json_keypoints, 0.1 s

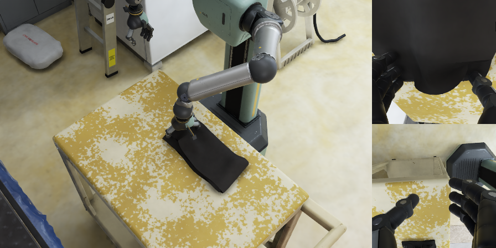R 398 -201 1029, 0 0 -100, -100 -1 0, 45, tips 0 -32 145, 23 31 147, 0 31 147, -23 31 147. L 516 212 871, -15 -24 -96, 96 -26 -9, 102, tips 0 63 144, 23 -62 146, 0 -57 147, -23 -57 147. Camera 1192 1030 2355, -38 -45 -81, -75 67 -1
{"right": {"points": [398.5, -201.0, 1148.9, 431.0, -200.8, 1028.9, 365.9, -201.5, 1029.0], "thumb": [0.0, -32.1, 145.1], "index": [23.0, 30.5, 146.7], "middle": [0.0, 30.7, 146.7], "ring": [-23.0, 30.5, 146.6]}, "left": {"points": [534.5, 241.2, 986.1, 574.7, 196.2, 865.7, 457.3, 227.8, 876.6], "thumb": [0.0, 62.7, 144.4], "index": [23.0, -61.8, 146.1], "middle": [0.0, -57.0, 146.6], "ring": [-23.0, -56.7, 146.9]}}

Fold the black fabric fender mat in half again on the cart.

{"right": {"points": [398.5, -200.7, 1149.0, 431.2, -200.7, 1028.9, 365.6, -201.4, 1029.0], "thumb": [0.0, -32.5, 145.3], "index": [23.0, 30.6, 146.7], "middle": [0.0, 30.9, 147.0], "ring": [-23.0, 30.4, 146.7]}, "left": {"points": [535.0, 242.6, 984.3, 576.6, 197.0, 864.4, 458.0, 229.0, 874.5], "thumb": [0.0, 62.3, 145.4], "index": [23.0, -67.0, 146.1], "middle": [0.0, -60.7, 146.6], "ring": [-23.0, -60.4, 146.9]}}
